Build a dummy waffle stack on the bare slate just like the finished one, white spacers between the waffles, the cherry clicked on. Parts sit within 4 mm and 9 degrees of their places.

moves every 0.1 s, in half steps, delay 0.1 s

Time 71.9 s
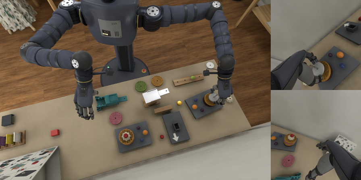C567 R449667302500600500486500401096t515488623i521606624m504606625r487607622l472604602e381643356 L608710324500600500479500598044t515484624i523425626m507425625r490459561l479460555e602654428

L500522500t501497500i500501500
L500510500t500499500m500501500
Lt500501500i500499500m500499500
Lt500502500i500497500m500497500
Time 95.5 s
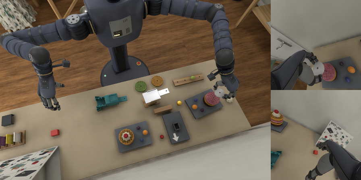C567 R404676316500600500495500400096t515488623i521606624m504606625r487607622l472604602e341654382 L608692324500600500433500574044t515483624i524424625m506424626r490459561l478460555e604654422

hold
hold
hold
L497502503
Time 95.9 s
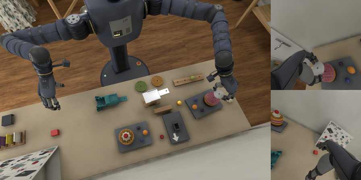C567 R404676316500600500495500400096t515488623i521606624m504606625r487607622l472604602e342654382 L608694324500600500433500574044t515483624i524424625m506424626r490459561l478460555e604655422

L496506505
hold
hold
hold
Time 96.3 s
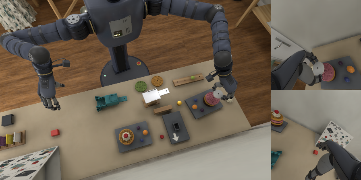C567 R404676316500600500495500400096t515488623i521606624m504606625r487607622l472604602e342654382 L608695324500600500433500574044t515483624i524424625m506424626r490459561l478460555e604655423

L500504500
L499510502
L499512502
L500510500
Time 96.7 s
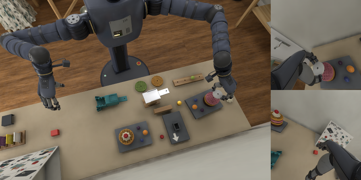C567 R404676316500600500495500400096t515488623i521606624m504606625r487607622l472604602e342654382 L608696325500600500433500574044t515483624i524424625m506424626r490459561l478460555e604656423

hold
hold
hold
L500516500
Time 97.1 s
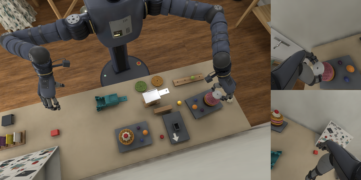C567 R404676316500600500495500400096t515488623i521606624m504606625r487607622l472604602e342654382 L608697324500600500433500574044t515483624i524424625m506424626r490459561l478460555e604656423

L501534498
L500546500
L500546500
L500538500
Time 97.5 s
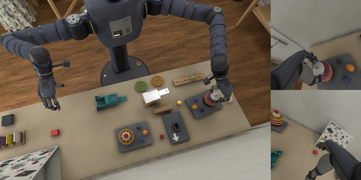C567 R404676316500600500495500400096t515488623i521606624m504606625r487607622l472604602e342654382 L608704324500600500433500574044t515483624i524424625m506424626r490459561l478460555e604658423

L500524500t501497500m500502499
L500512500t500499500i500501500m500501500
Lt500501500i500499500m500499500
Lt500502500i500497500m500497500
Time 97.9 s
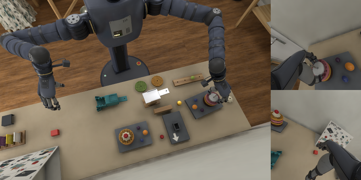C567 R404676316500600500495500400096t515488623i521606624m504606625r487607622l472604602e342654382 L608709324500600500433500574044t515483624i524424625m506424625r490459561l478460555e604661423

Lt500503500i500496500m500496500
Lt500504500i500495500m500495500
Lt500510500i500493500m500489500r500500502l500500502
Lt500511500i500494500m500489500r500501503l501501503
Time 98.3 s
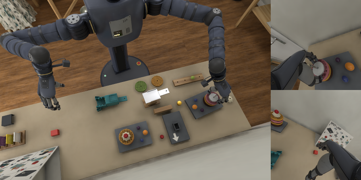C567 R404676316500600500495500400096t515488623i521606624m504606625r487607622l472604602e342654382 L608709324500600500433500574051t515486624i524419625m506421625r490459561l478460555e604661423

Lt500508500m500490500r500501504l501502503
L500500500t500501500m501494500l500501503
Lm501500500r500500502
Lm500503500
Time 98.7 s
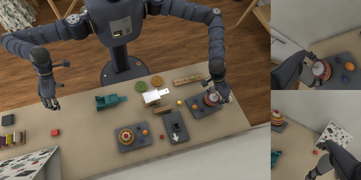C567 R404676316500600500495500400096t515488623i521606624m504606625r487607622l472604602e342654382 L608709324500600500433500574068t515495624i524414625m506409625r490460565l479461559e604661423

Lm500504500r500500501
Lt500499500
hold
L500496500
L500474500
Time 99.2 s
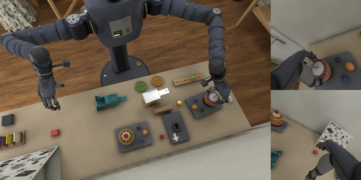C567 R404676316500600500495500400096t515488623i521606624m504606625r487607622l472604602e342654382 L608709324500600500433500574064t515493624i524414625m507413625r490460566l478461559e604661423

L499448502
L496424505e502466501
L489414511500502500500t500502500i500497500m500498500
L463438531500510500500
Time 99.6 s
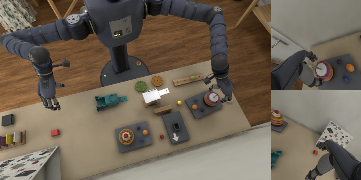C567 R404676316500600500495500400096t515488623i521606624m504606625r487607622l472604602e341654382 L608699325500600500433500574064t515493624i524414625m507413625r490460566l478461559e604657424

L434474554502520501500t500504500i500496500m500497500
L419492566502524501500
L416496569500526500500t500504500i500497500m500497500
L412500567500528500500t500503500i500497500m500496500
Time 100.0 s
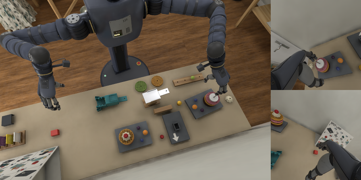C567 R404676316500600500495500400096t515488623i521606624m504606625r487607622l472604602e341654382 L596691334500600500442500582071t515496624i524410625m507410625r490460566l478461559e606654431

L411502567502530501500t500503500i500497500
L410500562502532501500t500504500i500496500m500496500e503494537
L411500560502534501500m500497500e504492534
L410500556501536503500t500506500i500495500m500495500
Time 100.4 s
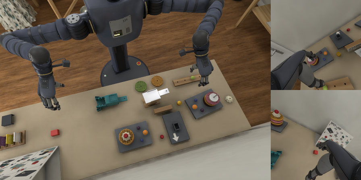C567 R404676316500600500495500400096t515488623i521606624m504606625r487607622l472604602e341654382 L577690348501600500461501592079t515500624i524406625m507406625r490460566l478461559e607654441

L412504552501538503500t500503500
L415512543502538501500t500506500i500494500m500494500
L417522533502536501500t500503500i500497500
L419534523502536501500t501505499i500496499m500495500
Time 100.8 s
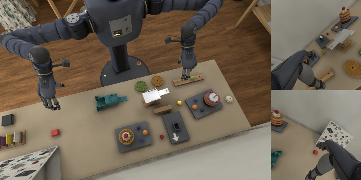C567 R404676316500600500495500400096t515488623i521606624m504606625r487607622l472604602e341653383 L558691359501600500487500599090t514506624i524400625m507401625r490460566l478461559e608654445

L420544514501538503500
L424558508499538502500e496518466
L429570501499534502500t500501500
L441574493500528500500
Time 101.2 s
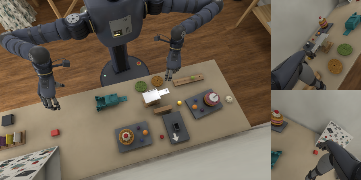C567 R404676316500600500494500400096t515488623i521606624m504606625r487607622l472604602e341654382 L541701362500600500515500599096t515510623i524397624m507396625r490460566l478461559e607657439

L455574489500522500500
L474560495500512500500
L491544501499504502500
L499524502
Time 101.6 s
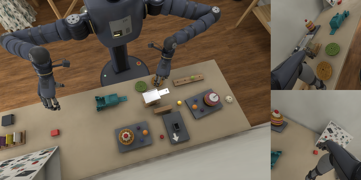C567 R404676316500600500495500400096t515488623i521606624m504606625r487607622l472604602e341654382 L531716361501600501531499595096t515511624i524396624m507396625r490460566l478461559e605665431

hold
hold
hold
hold
L503522499
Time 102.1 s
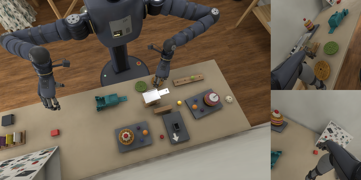C567 R404676316500600500495500400096t515488623i521606624m504606625r487607622l472604602e342654382 L531719361500600500531500595096t515511624i524396624m507396625r490460566l478461559e605666431

L501544496
L501546498
L501534498
L500518500
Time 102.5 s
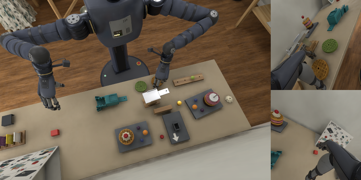C567 R404676316500600500495500400096t515488623i521606624m504606625r487607622l472604602e341654382 L532725360500600500531500595096t515511624i524396624m507396625r490460566l478461559e605670431

hold
hold
Lt500496501i499506501m500504500
Lt500489501i499515501m500512500
Lt500488501i500515501m500512500
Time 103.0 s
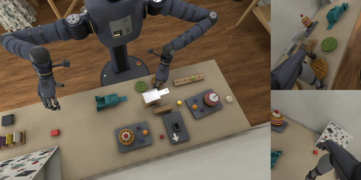C567 R404676316500600500495500400096t515488623i521606624m504606625r487607622l472604602e341654382 L532728360500600500531500595096t515510624i524398625m507397625r490460566l478461559e605671431

Lt500489500i500511500m500512500
Lt500492499i500504500m500505500
Lt500501500i499500500m500501500
Lt500496501i500503500m500502500r500500499
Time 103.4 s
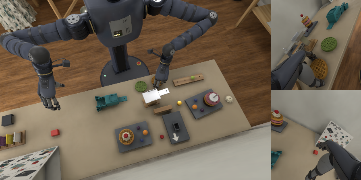C567 R404676316500600500495500400096t515488623i521606624m504606625r487607622l472604602e341654382 L532728360500600500531500595072t515498624i524411625m507410625r490460566l478461559e605671431

Lt500490501i500506500m500505500r500500497l501500497
Lt500485500i500508500m499507499
Lr500500497
Lt501486500i499509500m500507499r500500497l501500498
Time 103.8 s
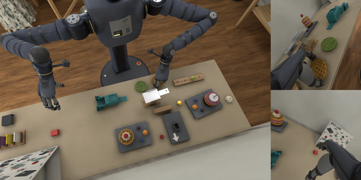C567 R404676316500600500495500400096t515488623i521606624m504606625r487607622l472604602e341654382 L532728360500600500531500595071t515497625i524412625m507411625r490460563l479461557e605671431

Lt501486500l501500498
Lr500500497l500500498
L500496500r500500497l500500498
L506484502500496500500
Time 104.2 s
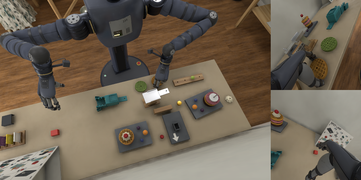C567 R404676316500600500495500400096t515488623i521606624m504606625r487607622l472604602e341654382 L532728360500600500531500595070t515497625i524412625m506412625r490460560l479461554e605671431

L513472505500488500500r500499498l500499498
L528468506500478500500e506478517
L542470507500468500500
L549470506500464500500r500499499l500499499
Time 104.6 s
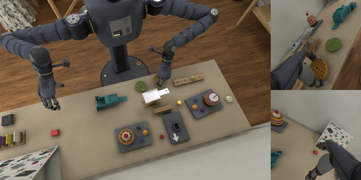C567 R404676316500600500495500400096t515488623i521606624m504606625r487607622l472604602e341654382 L536722361500600500519500598070t515497625i524412625m506412625r490459558l479460552e605668433

L552470503500464500500
L552468498501462498500
L550470493501462498500r499499499l500499499
L551472489500464500500
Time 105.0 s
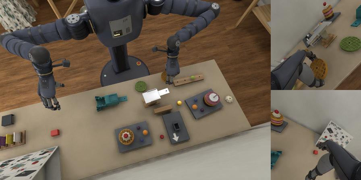C567 R404676316500600500495500400096t515488623i521606624m504606625r487607622l472604602e341654382 L547716362500600500491500600070t515497625i524412625m506412625r490459557l478459552e607665439

L552472488500464500500
L553472484500462500500
L555470480500462500500
L555470474503462499500
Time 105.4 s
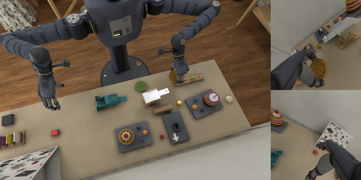C567 R404676316500600500495500400096t515488623i521606624m504606625r487607622l472604602e341654382 L558710359499600500465500594070t515497625i524412625m506412625r490458556l478458551e607663440

L554470469501462498500e498484476
L556474466500464500500
L558474464500464500500
L560472461500462500500
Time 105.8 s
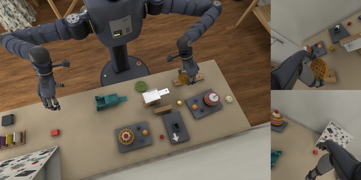C567 R404676316500600500495500400096t515488623i521606624m504606625r487607622l472604602e341654382 L570704352499600500440499580070t515497625i524412625m506412625r490458556l478458551e607660436

L563472458501462498500
L567472453501464498500
L570470452499464497500
L571468448499462497500e489482455
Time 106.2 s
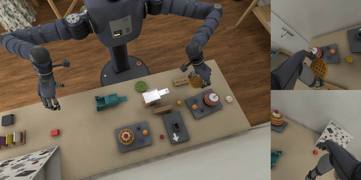C567 R404676316500600500495500400096t515488623i521606624m504606625r487607622l472604602e341654383 L584698343499600501421499561070t515497625i524412625m506412625r490458556l478458551e605659429

L573468444500462500500
L577468439500462500500
L576474441499464497500
L562488451499472497500
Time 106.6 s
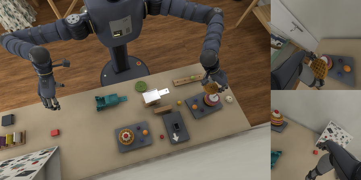C567 R404676316500600500495500400096t515488623i521606624m504606625r487607622l472604602e341654382 L600691331499600501407499536070t515497625i524412625m506412625r490458556l478458551e602656418

L542502462499480497500
L522516481
L508522495
L502516501
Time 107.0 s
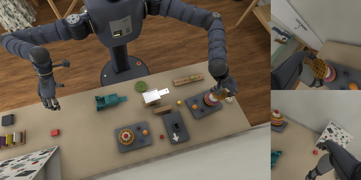C567 R404676316500600500495500400096t515488623i521606624m504606625r487607622l472604602e341654382 L608693324500600501403500525070t515497625i524412625m506412625r490458556l478458551e598655409

hold
hold
hold
L499506502
L499512504
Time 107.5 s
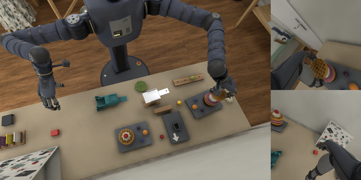C567 R404676316500600500495500400096t515488623i521606624m504606625r487607622l472604602e341654382 L608694324500600500403500525070t515497625i524412625m506412625r490458556l478458551e598656410

L499514502
L500512500
L500510500
L500510500
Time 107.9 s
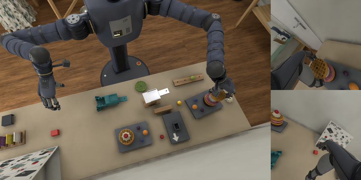C567 R404676316500600500495500400096t515488623i521606624m504606625r487607622l472604602e341654382 L608697324500600500403500525070t515497625i524412625m506412625r490458556l478458551e598658410

hold
hold
hold
L499514502
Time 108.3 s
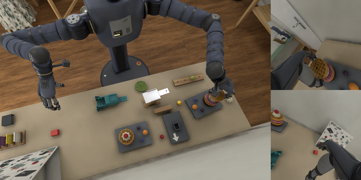C567 R404676316500600500495500400096t515488623i521606624m504606625r487607622l472604602e341654382 L608698324500600500403500525070t515497625i524412625m506412625r490458556l478458551e598658410

L501528503
L502536501e501508503
L500534500
L499526502
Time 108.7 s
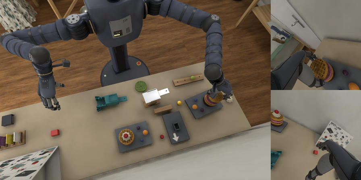C567 R404676316500600500495500400096t515488623i521606624m504606625r487607622l472604602e341654382 L608704324500600500403500525070t515497625i524412625m506412625r490458556l478458551e599660411

L499518502t501489500i499506500m500505500r500499500
L500508500t500496500i500502500m500502500
L500504500t500501500i500499500m500499500r500501500
Lt500502500i500498500m500498500r500501500
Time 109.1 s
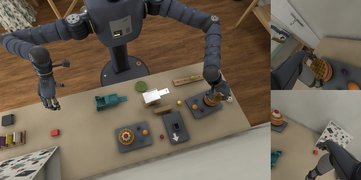C567 R404676316500600500495500400096t515488623i521606624m504606625r487607622l472604602e341654382 L608707325500600500403500525071t515498624i524412625m506411625r490457556l478458551e599661411

Lt500503500i500497500m500496500
L500500500t500504500i500496500m500496500
Lt500509500i500489500m500489500r500500503l500502504
Lt500506500r500501504l500501503
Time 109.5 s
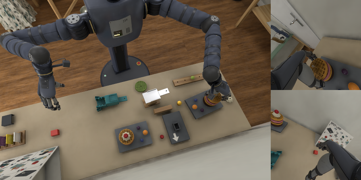C567 R404676316500600500495500400096t515488623i521606624m504606625r487607622l472604602e341654382 L608707325500600500403500525080t515502624i524408625m506407625r490458556l478458551e599662411

Lr500501508l501502506
Ll501500503
Ll500500503
Lr500500502l500500502
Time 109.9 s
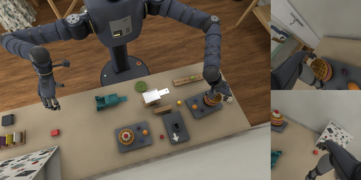C567 R404676316500600500495500400096t515488623i521606624m504606625r487607622l472604602e341654382 L608707325500600500403500525093t515507624i524399625m506399625r490460564l479460557e599662411

hold
Lr500500501
Ll500500501
L500496500
L500476500
L502452501t500499500i500501500m500501500l501501501
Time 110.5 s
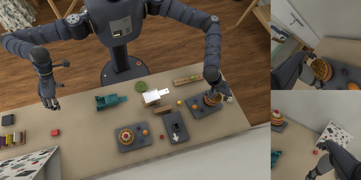C567 R404676316500600500495500400096t515488623i521606624m504606625r487607622l472604602e341654382 L608707325500600500403500525093t515507624i524399625m506399625r490460566l478460559e599661411

L515434501t500495501i500503500m500503500l501501500
L535430503499504502500t500497500i500504500m500504500l501500500
L564448505499508502500t500495500i500505500m500506500
L585476507500512500500t500493499i500508500m500509500e511484521
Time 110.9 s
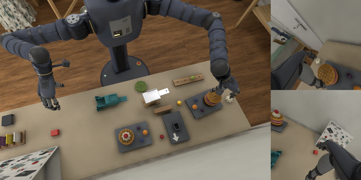C567 R404676316500600500495500400096t515488623i521606624m504606625r487607622l472604602e341654382 L613693325500600500404500527086t515503625i524403625m506402625r490460566l479461559e599657411

Re500502500 L591512509500512500500t500489500i500511500m500511500e511496521
L584540509500510500500t500497500i500502500m500502500
L569568509500510500500t500497500i500502500m500502500
L554582505498508499500t500498500i500501500m500501500
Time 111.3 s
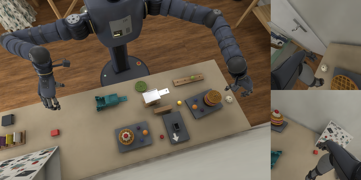C567 R404676316500600500495500400096t515488623i521606624m504606625r487607622l472604602e341654382 L632697327499600500406499535070t515495625i524411626m506410625r490460566l479461559e601656416

L541590505499506497500t500493500i500505500m500505500r500500499l500500499
L530582505t500499500i499500500m500501500r500500501l500500501
L516564502500502500500t500495500i500503500m500503500r500500499l500501500
L504544500t500499500r500500501l500500501
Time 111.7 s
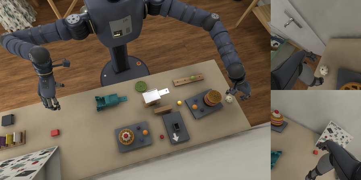C567 R404676316500600500495500400096t515488623i521606624m504606625r487607622l472604602e341654382 L640715328500600500408500538064t515492625i523413625m506413625r490460566l479461559e601664417

L498522499t500495500m500503500r500500499l500500499
Lt500501500i501500500m500500501r500500501l500500501
Li500501500m500501500l500500501
Ll500500501
L500502500
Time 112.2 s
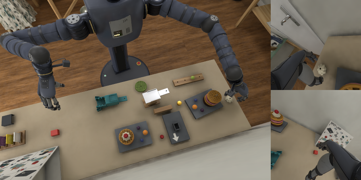C567 R404676316500600500495500400096t515488623i521606624m504606625r487607622l472604602e341654382 L640719328499600500408499539060t515490625i524416625m506415625r490460566l479461560e601666417

L503516499
L503530499l500500499e497504497
L503536499
L501534498
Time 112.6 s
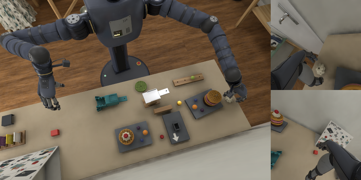C567 R404676316500600500495500400096t515488623i521606624m504606625r487607622l472604602e341654382 L640723327499600500408499539060t515491625i524416625m506416625r490460567l479461560e601667416

L500530500
L500520500
L500510500
Li500499500
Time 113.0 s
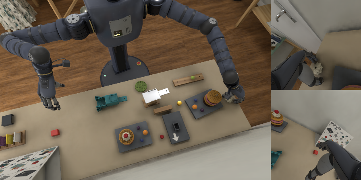C567 R404676316500600500495500400096t515488623i521606624m504606625r487607622l472604602e341654382 L640728327500600500408500539059t515491625i524417625m506416625r490460567l479461559e600669416

hold
Lt500496500i500504500m500504501
Lt500488500i500512500m500512500
hold
L499508502500500500500t500489500i500510500m500512500
Lt500491500m500505500
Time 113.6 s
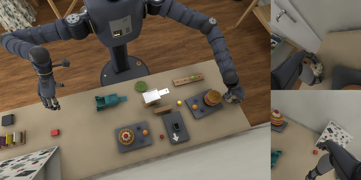C567 R404676316500600500495500400096t515488623i521606624m504606625r487607622l472604602e341654382 L640728327500600500408500539044t515485625i524426625m506425625r490460567l479461559e600669416

Lt501496500m500503500
Lt501499499m500501500
L502504501t501494498i500503499m500502499r500500498
L503486499t501491498i500504499m500503499r500500497l501500497
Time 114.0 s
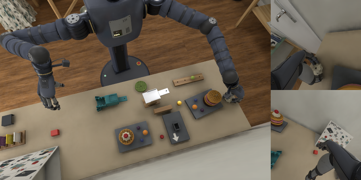C567 R404676316500600500494500400096t515488623i521606624m504606625r487607622l472604602e341654382 L640728327499600500408500539038t515483625i524430626m506430625r490460567l479461559e600669416

L501460498t500492499
L488428498r500500497
L475408499500502500500m500504499r500500497l500500498
L465414497500514500500l500500498
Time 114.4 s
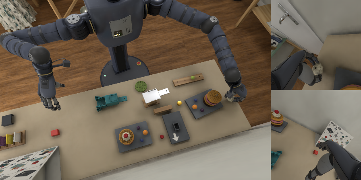C567 R404676316500600500495500400096t515488623i521606624m504606625r487607622l472604602e341654382 L640720327500600500408500539036t515481624i524430625m506430625r490460563l479461557e601666417

L459430495500526500500r500500497l500500498e511470517
L451444494502534501500m500503499l500499498e509474521
L443450493502538501500e507482520
L436452495500538500500r500499498l500499498e507484520
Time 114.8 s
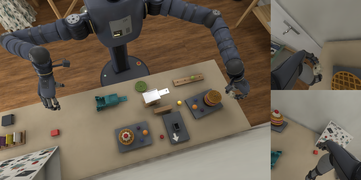C567 R404676316500600500495500400096t515488623i521606624m504606625r487607622l472604602e341654382 L631704326500600500415500553036t515481624i524431625m506430625r490460560l479461554e603660420

L431454495500538500500
L431456495500538500500
L436458493499536502500r500499499l500499500
L449476493501528503500
